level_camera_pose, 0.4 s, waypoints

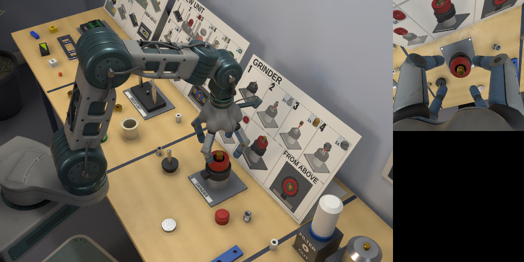R 63 886 829, 0 100 0, -51 0 -86, 87, tips 0 -54 157, 53 0 158, 0 53 158, -53 0 158. Base. Camera 1845, 0 71 71, 100 0 0
R516722457500600500449500414087t500500500i500500500m500500500r500500500 B500500500

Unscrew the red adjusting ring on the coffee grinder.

R516731456500600500449500414064t500512498i483500497m500483497r517500497
